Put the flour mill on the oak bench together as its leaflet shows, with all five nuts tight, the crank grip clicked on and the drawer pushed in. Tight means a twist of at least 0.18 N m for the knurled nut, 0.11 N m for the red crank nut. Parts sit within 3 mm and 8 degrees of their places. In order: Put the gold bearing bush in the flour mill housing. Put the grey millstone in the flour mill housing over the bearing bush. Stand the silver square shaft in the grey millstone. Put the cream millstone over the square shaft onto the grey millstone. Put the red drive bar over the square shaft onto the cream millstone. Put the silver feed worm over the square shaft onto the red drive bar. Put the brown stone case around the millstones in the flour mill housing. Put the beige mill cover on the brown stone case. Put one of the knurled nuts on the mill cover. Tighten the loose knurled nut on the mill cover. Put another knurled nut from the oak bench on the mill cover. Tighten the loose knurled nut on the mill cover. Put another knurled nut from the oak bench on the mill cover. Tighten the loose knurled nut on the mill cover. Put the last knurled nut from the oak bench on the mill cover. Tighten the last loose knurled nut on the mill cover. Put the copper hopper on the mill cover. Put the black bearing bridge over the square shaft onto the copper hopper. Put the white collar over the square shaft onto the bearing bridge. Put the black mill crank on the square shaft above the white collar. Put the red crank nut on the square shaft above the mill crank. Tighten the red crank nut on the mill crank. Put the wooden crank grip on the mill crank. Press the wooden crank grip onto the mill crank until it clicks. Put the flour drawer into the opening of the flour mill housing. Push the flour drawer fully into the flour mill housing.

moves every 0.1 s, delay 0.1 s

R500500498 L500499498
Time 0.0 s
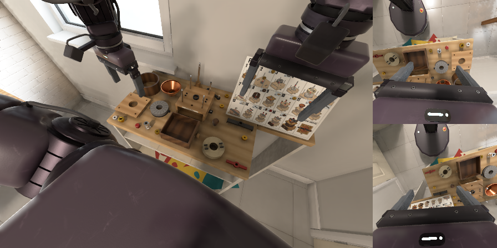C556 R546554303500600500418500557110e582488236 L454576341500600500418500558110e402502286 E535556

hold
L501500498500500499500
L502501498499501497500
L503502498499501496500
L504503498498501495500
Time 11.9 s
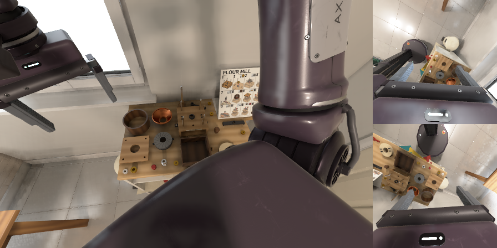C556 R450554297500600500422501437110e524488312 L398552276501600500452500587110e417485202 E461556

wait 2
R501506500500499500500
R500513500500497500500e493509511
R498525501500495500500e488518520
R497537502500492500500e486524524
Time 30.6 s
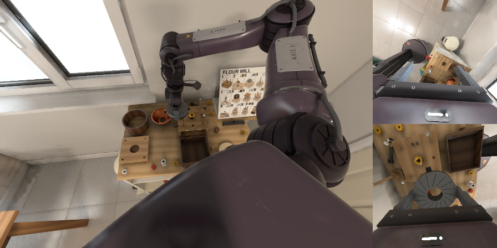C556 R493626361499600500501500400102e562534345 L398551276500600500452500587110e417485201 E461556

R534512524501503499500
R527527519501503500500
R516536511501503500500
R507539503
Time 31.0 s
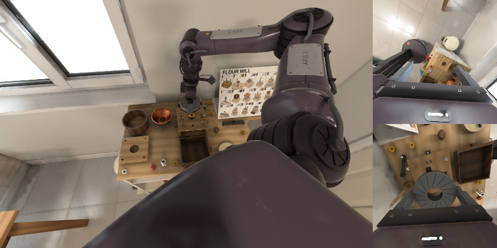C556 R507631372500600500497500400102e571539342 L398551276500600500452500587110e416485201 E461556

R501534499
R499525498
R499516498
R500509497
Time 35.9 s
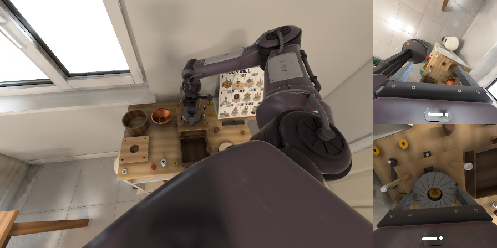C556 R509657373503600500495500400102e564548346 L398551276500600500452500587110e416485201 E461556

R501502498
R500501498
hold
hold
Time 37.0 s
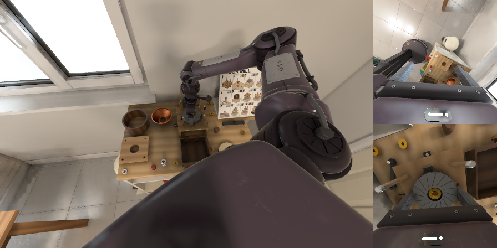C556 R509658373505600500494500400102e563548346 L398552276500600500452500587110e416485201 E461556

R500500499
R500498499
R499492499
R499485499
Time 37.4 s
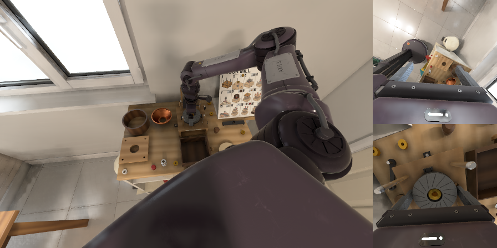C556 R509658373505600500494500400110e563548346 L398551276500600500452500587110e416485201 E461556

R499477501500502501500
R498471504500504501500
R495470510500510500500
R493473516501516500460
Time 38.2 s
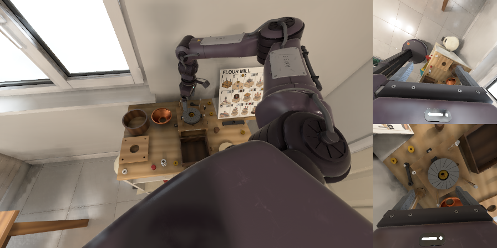C556 R504638384503600500461501408099e561543347 L398552276500600500452500587110e416485201 E461556

R489478527501527501460
R488478528501527501464
R488481528500525500500
R489484528500523500500e457496501
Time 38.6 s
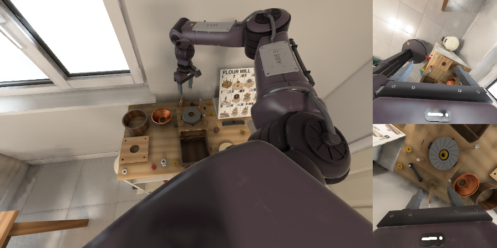C556 R499628398501600500426501433056e551540348 L398552276500600500452500587110e416485201 E461556

R489490526501519500500e456500499
R490495523501514501500e455508497
R494502513501508501500
R498505505
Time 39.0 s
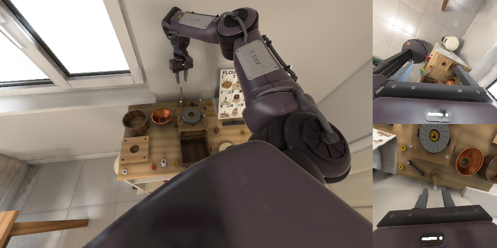C556 R494624410500600499409500458034e533540348 L398552276500600500452500587110e416485201 E461556

hold
R502501498
hold
hold
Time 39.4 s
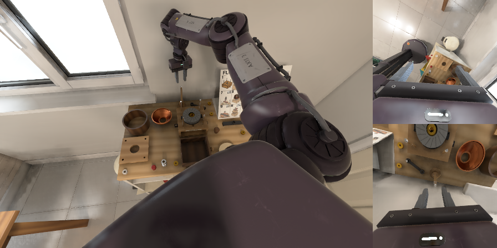C556 R494626412500600500409500460034e530542347 L398552276500600500452500587110e416485201 E461556

hold
hold
hold
R502499496
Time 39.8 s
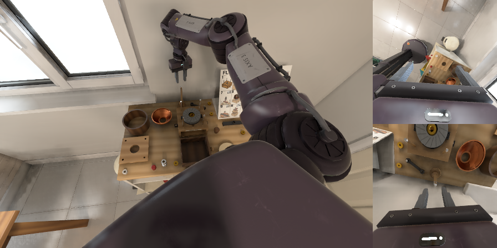C556 R494626412500600500409500459034e530542347 L398552276500600500452500587110e416485201 E461556

R502499495
hold
R501499497
hold
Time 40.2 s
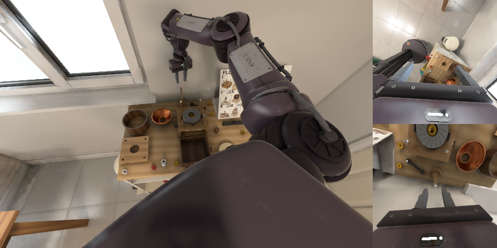C556 R494626411500600500409500459034e531542348 L398552276500600500452500587110e416485201 E461556

R501500497
R500506496
R500512495500501500500
R501519496
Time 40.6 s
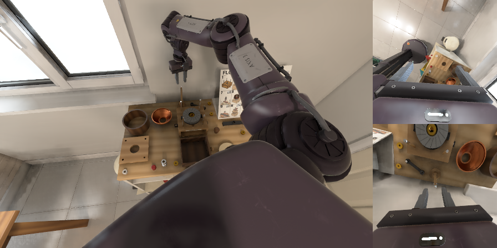C556 R494628411500600500409500460034e531542348 L398552276500600500452500587110e416485201 E461556

R501525497500501500500
R501527497
R500526497500501500500
R500522497
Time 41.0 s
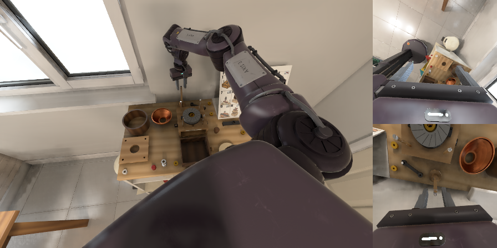C556 R494640411500600500408500461034e530548348 L398552276500600500452500587110e416485201 E461556

R501517497
R501511497
R501506497
R501503497
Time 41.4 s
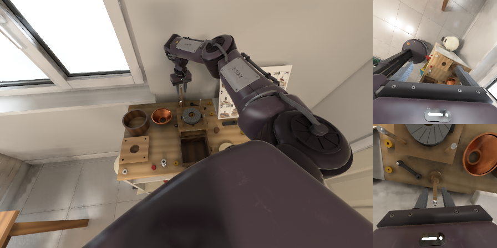C556 R494647411500600500408500461034e527554347 L398552276500600500452500587110e416485201 E461556

hold
hold
R501498497500500500466
hold
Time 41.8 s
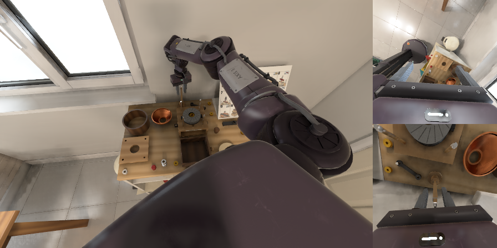C556 R494648411500600500408500461034e527555347 L398552276500600500452500587110e416485201 E461556

hold
hold
hold
hold
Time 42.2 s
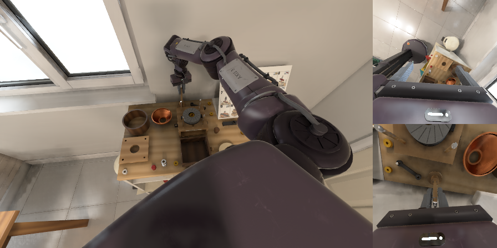C556 R494648411500600499408500461010e526555347 L398552276500600500452500587110e416485201 E461556

hold
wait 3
R501493497
R501486497
R501478497
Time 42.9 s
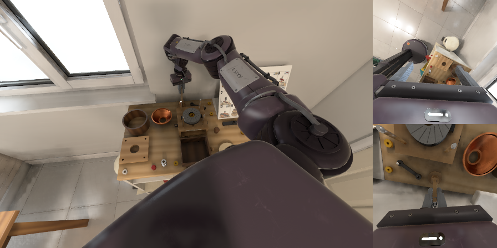C556 R494646411500600499408500461010e527554347 L398552276500600500452500587110e416485201 E461556

R501473496
R502469493500497500500
R504469489500493500500
R507473483500487500500e522477501
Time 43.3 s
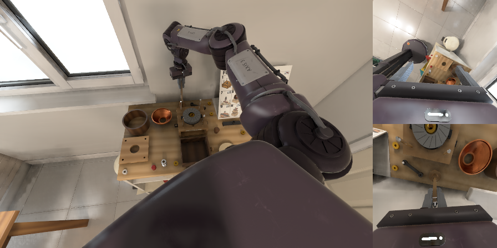C556 R494634410500600500409500458010e531547348 L398552276500600500452500587110e417485201 E461556

R509477478500481500500
R510481475500476500500
R510483474500474500500
R510486474500474500500
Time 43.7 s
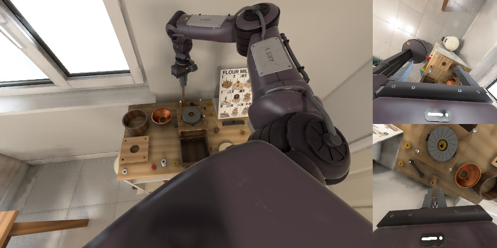C556 R498624399500600500430500428010e549536347 L398552276500600500452500587110e416485201 E461556

R509487475499474500500
R509488475499474500500
R509489475500474500500
R510490474500474500500
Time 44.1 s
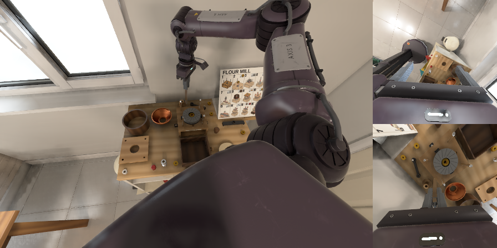C556 R502620390500600500460500408010e557534346 L398552276500600500452500587110e416485201 E461556

R511490473500474500500e519493493
R512492471500475500500
R511496471500478500500
R509505476500484500500
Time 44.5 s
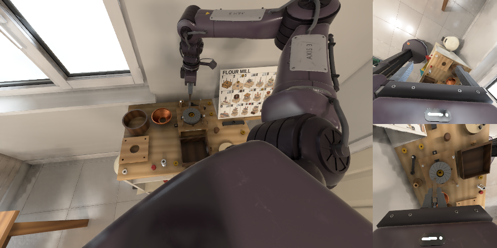C556 R507617379500600500498500400010e568532342 L398552276500600500452500587110e416485201 E461556

R506512484499489500500
R503513491
R500509497500499500500
R500504498
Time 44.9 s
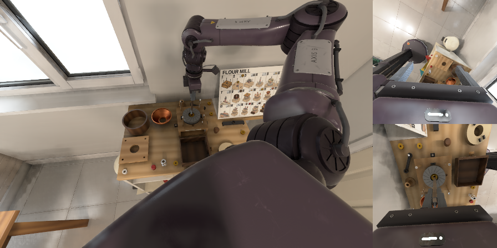C556 R509622373500600499512499401010e573534341 L398552276500600500452500587110e416485201 E461556

R500500498
hold
hold
hold
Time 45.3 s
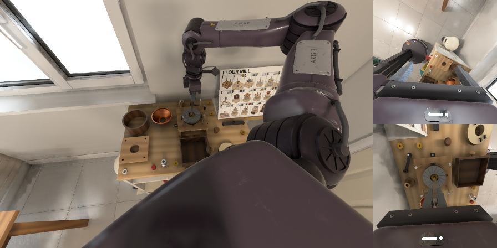C556 R509622373500600500512500401010e573535341 L398552276500600500452500587110e416485201 E461556

hold
R499499500
hold
R499498499
hold
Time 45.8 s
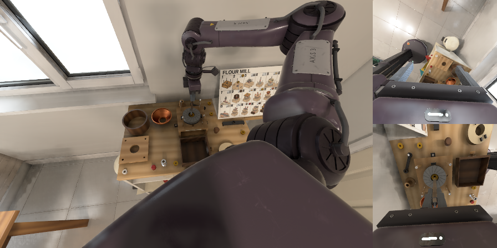C556 R509623373500600500512500401010e573535341 L398552276500600500452500587110e416485201 E461556

hold
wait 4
R501502498
R501505498
R501507498
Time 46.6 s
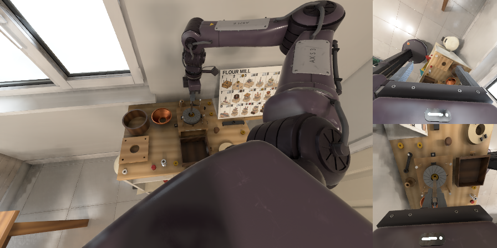C556 R509623373500600500512500401010e573535341 L398552276500600500452500587110e416485201 E461556

R500508499
R500511499
R500512498
R500509498
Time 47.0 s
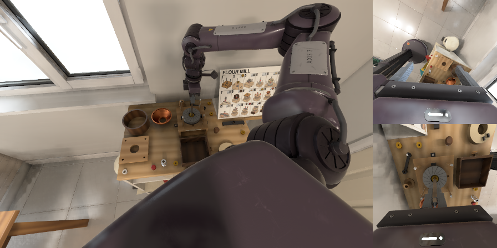C556 R509627374500600500512500401010e572536342 L398552276500600500452500587110e416485201 E461556

R500505498
R500502498
hold
hold
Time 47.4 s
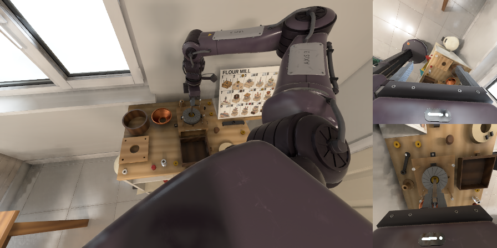C556 R509631373500600500512500401010e572537342 L398552276500600500452500587110e416485201 E461556

hold
hold
R500499498500500500516
hold
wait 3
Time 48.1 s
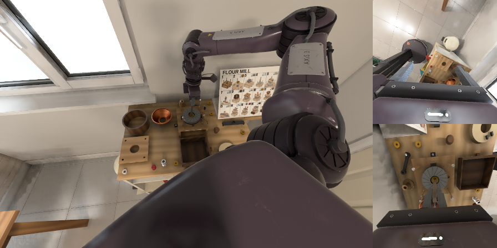C556 R509631373500600500512500401017e572537342 L398552276500600500452500587110e416485201 E461556

hold
R500496499
R500489499
R500481499e498491499
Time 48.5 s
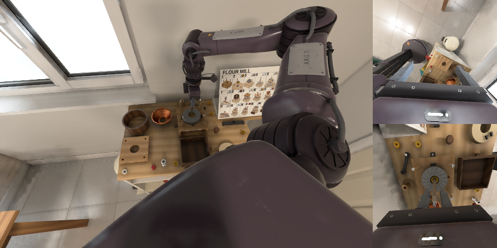C556 R509630373500600500512500401026e572537342 L398552276500600500452500587110e416485201 E461556

R500473498
R500468498
R500467498
R502469494500498500500
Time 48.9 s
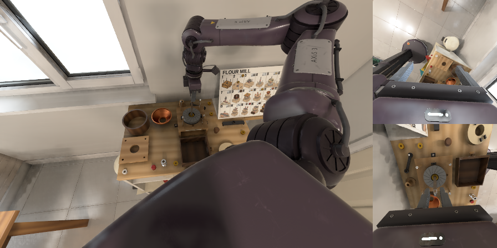C556 R509619374500600500512500401026e573534341 L398552276500600500452500587110e416485201 E461556

R504474487500493500500e505487494
R507486480500488499500e507488493
R509500477500485499500
R509511476500483500500
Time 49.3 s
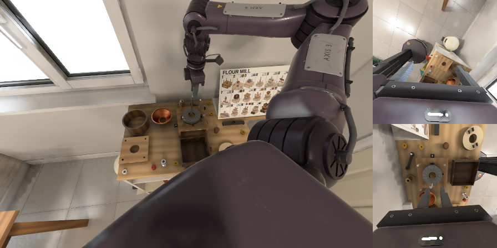C556 R511609368500600500525500403026e578530337 L398552276500600500452500587110e416485201 E461556

R509516479500481500500
R508517481500481500500
R507517481500482500500
R507517481500483500500
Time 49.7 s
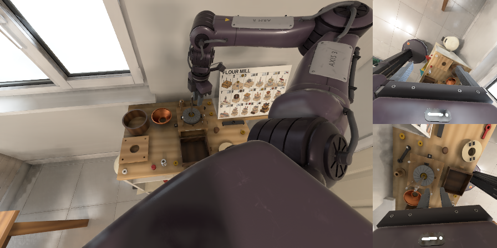C556 R515615360500600500548500413026e583534336 L398552276500600500452500587110e416485202 E461556

R507517481500483500500
R506518483500485500500
R506517485500488500500
R504514489500491500500
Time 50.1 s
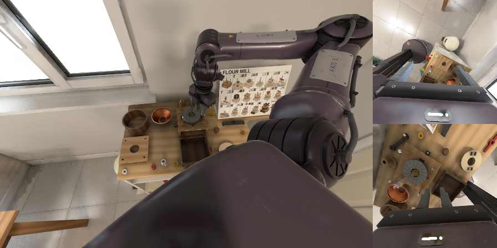C556 R518625352500600500571500429026e587540334 L398552276500600500452500587110e416485202 E461556

R502511493500495500500
R501507496
hold
hold
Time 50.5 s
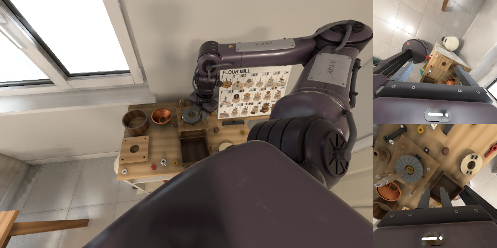C556 R519629349500600500575500434026e587541334 L398552276500600500452500587110e416485202 E461556

hold
B500498497
B498494487
B496489474
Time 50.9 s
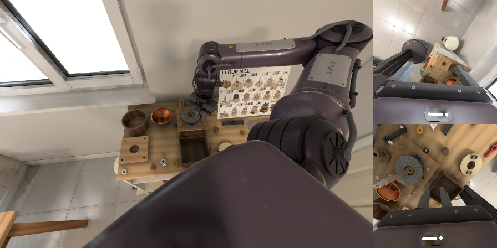C556 R519629350500600500575500434026e587541334 L398552277501600500452500587110e417485202 E461556

B495484461
B493479450
B491475440
B490472434
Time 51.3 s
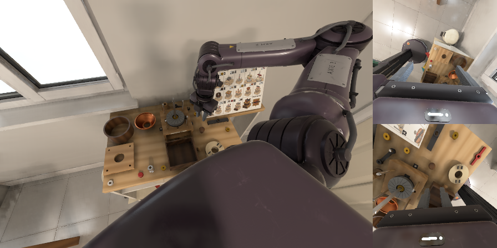C556 R519629349501600500575500434026e585541335 L398552276501600500452500587110e416485199 E461556

B490471429
B490470428
B490471429
B490473434
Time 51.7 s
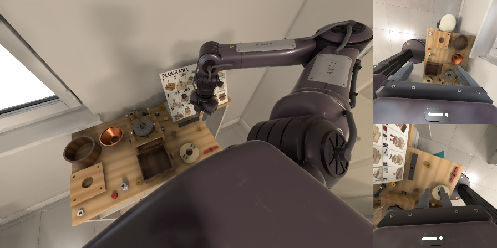C556 R519629349500600500575500434026e583541334 L398552276500600500452500587110e415485198 E461556

B491475440
B493478449
B494483459
B496489471
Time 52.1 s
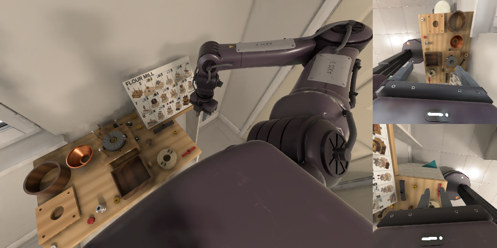C556 R518629349500600500575500434026e584541334 L397551276500600500452500587110e415485199 E461556

B498494485
hold
hold
hold
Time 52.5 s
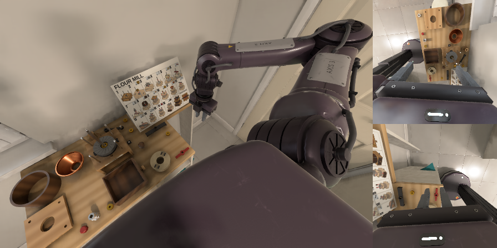C556 R518629349500600500575500434026e587540334 L397552276500600500452500587110e415485201 E461556

hold
hold
hold
hold
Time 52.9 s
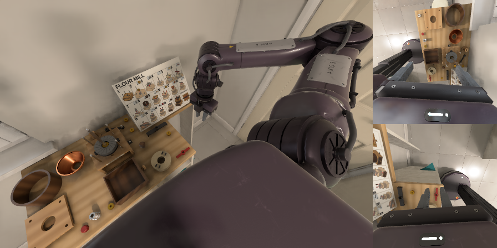C556 R519629349500600500575500434026e588541334 L398552276500600500452500587110e416485202 E461556

hold
hold
hold
E507500
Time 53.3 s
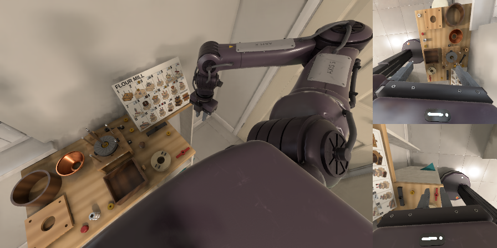C556 R519629349500600500575500434026e588541334 L398552276500600500452500587110e416485202 E461556

E530500
E562500
E594500
E618500
